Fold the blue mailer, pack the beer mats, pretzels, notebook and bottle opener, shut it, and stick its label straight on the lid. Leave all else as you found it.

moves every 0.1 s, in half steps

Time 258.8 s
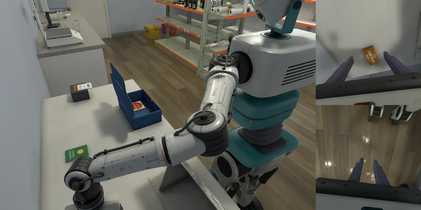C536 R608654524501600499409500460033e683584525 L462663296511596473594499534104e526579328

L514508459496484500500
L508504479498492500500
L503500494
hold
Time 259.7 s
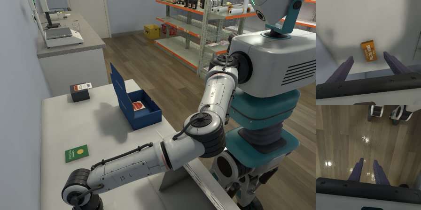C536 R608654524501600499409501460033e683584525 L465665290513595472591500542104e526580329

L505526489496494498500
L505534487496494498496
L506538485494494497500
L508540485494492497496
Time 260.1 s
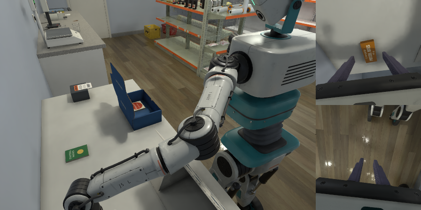C536 R608654524501600499409500460033e683584525 L466672287517594470589499546096e522585330

L510540485496492498500
L510540485496494500496
L509540487
L509538489500500500497
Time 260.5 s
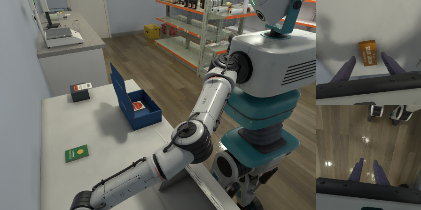C536 R608654524501600499409500460033e683584525 L468681284519593468586500550088e520591332

L507530489
L505522492
L502510496
hold
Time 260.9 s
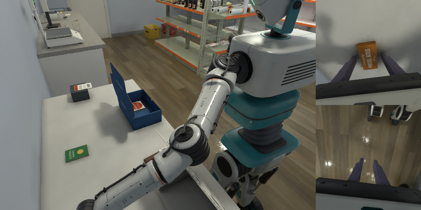C536 R608654524501600499409500460033e683584525 L469686282519593468587499550085e519594334

hold
L500500500500500500497
hold
hold
hold
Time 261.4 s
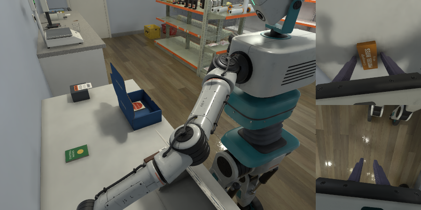C536 R608654524501600499409501460033e683584525 L469686282519593468587499550082e519594334

L500500500500500500497
hold
L500500500500500500497
hold
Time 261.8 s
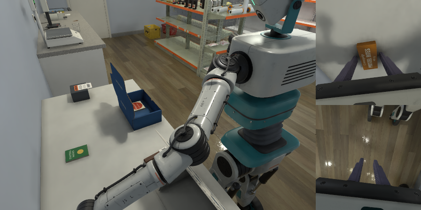C536 R608654524501600499409501460033e683584525 L469686282519593468587499550076e519594334

L500500500500500500497
hold
L500500500500500500497
hold
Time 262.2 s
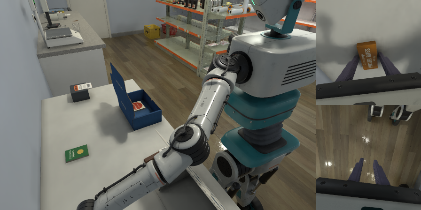C536 R608654524501600499409501460033e683584525 L469686282519593468587499550070e519594334

L500500500500500500497
hold
L500500500500500500497
hold
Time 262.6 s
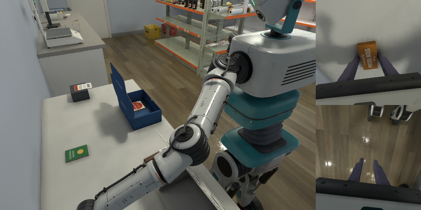C536 R608654524501600499409501460033e683584525 L469686282519593468587499550064e519594334

L500500500500500500497
hold
L500500500500500500497
hold
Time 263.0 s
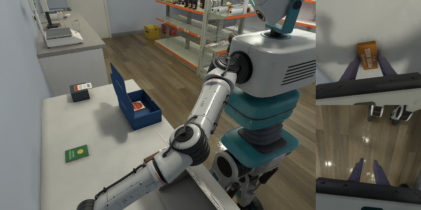C536 R608654524501600499409501460033e683584525 L469686282519593468587499550058e519594334

L500500500500500500497
hold
L500500500500500500497
hold
L500500500500500500497
hold
L500500500500500500497
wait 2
L497482506
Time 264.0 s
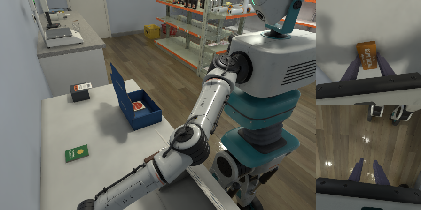C536 R608654524501600499409501460033e683584525 L469686282519593468587500550054e519594334

L493462511
L490448521500504500500
L486440533502508500500
L482438550504516502500
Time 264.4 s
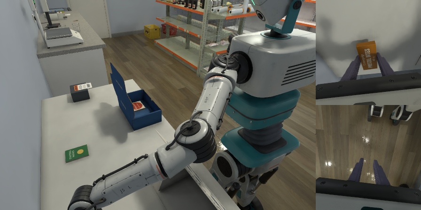C536 R608654524501600499409501460033e683584525 L467675287518593468588500547054e522587331

L478440568506522503500
L475446580506524501500
L473458586506526501500
L475470586506526501500
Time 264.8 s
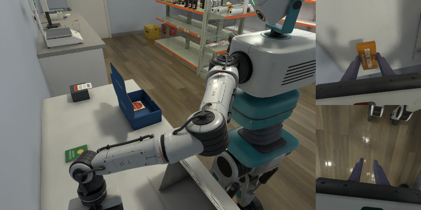C536 R608654524501600499409501460033e683584525 L462664304510594469595500530054e527578328

L475480586508528501500
L474486590508528499500
L476486592508528499500
L476486594508528501500
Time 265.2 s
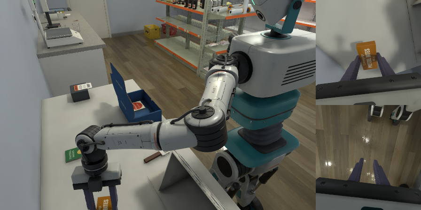C536 R608654524501600499409501460033e683584525 L456660324503596472600499508054e525575328

L476488592508528501500
L476490590508528499500
L478492588508528499500
L482494589508528499500
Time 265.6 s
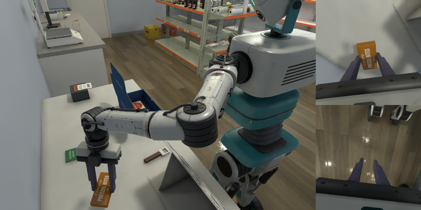C536 R608654524501600499409501460033e683584525 L451657344498597478599499486054e520574331

L490492589508528499500e477508512
L498490596508528499500e477510512
L505490601508526499500e474506513
L513492600506526497500e472502515
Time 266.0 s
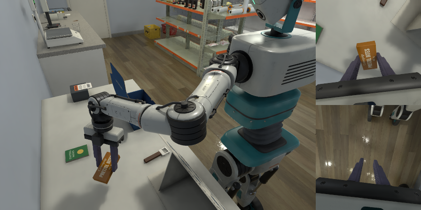C536 R608654524501600499409501460033e683583525 L450655365494599484594500466054e515575334

L519496599506528497500e472504517
L524496593506528497500e476504516
L531494588508526497500e478504514
L540496577508524497500e487502509
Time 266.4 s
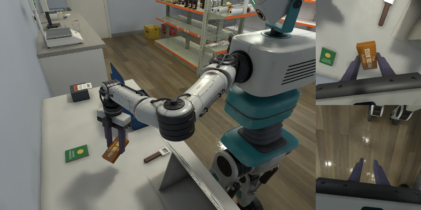C536 R608654524501600499409501460033e683583525 L456654386494599490585500447054e509576337

L549496568507524495500e491504507
L559496565507524495500e491502505
L567498566507522495500e491502507
L573500564507520493500e489504507
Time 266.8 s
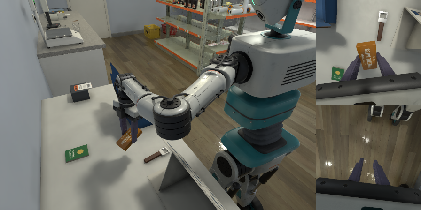C536 R608654524501600499409501460033e683584525 L469653401496600495573500432054e507577339

L576500563507520493500e487502511
L570502562505520494500e478502518
L559504567504520496500e465502530
L552502578500518500500e446502552
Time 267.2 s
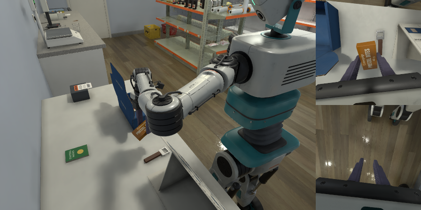C536 R608654524501600499409501460033e683584525 L484654415499600499562500421054e502577343

L547500588498516504500e427502579
L536498594497514506500
L526500595495514506500
L506500591495514506500
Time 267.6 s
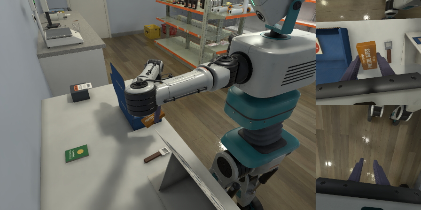C536 R608654524501600499409501460033e683584525 L492654436494600496552500415054e486577365

L489502585495512508500
L475502586495508511500
L464502589494506515500e474494612
L460506592494504517500e484492613
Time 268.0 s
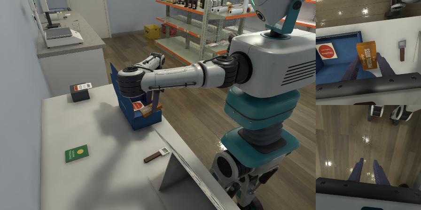C536 R608654524501600499409501460033e683583525 L488654455486599492546499411054e477577389

L458512586492504517500
L465526567492502517500
L471544545494502517500
L473570525494502517500
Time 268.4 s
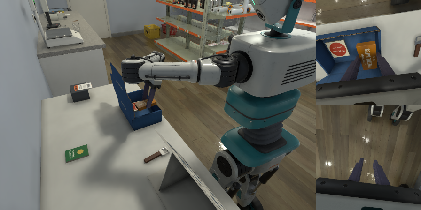C536 R608654524501600499409501460033e683583525 L480660471473595486545499411054e477579410

L473588511495500513500
L478590502497500508500e507530527
L484582496e506524517
L490564495
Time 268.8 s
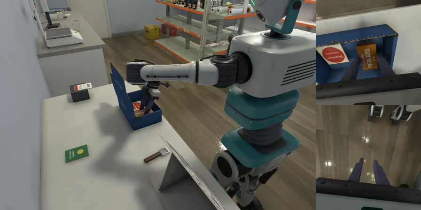C536 R608654524501600499409501460033e683584525 L475679472467593482545499411054e479586418

L496546496
L498524498
hold
L500502500
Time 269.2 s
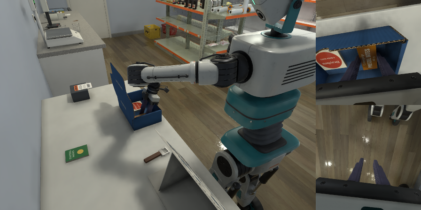C536 R608654524501600499409500460033e683583525 L475685472467593483545499411054e480588419

hold
L500502500500500500512
hold
hold
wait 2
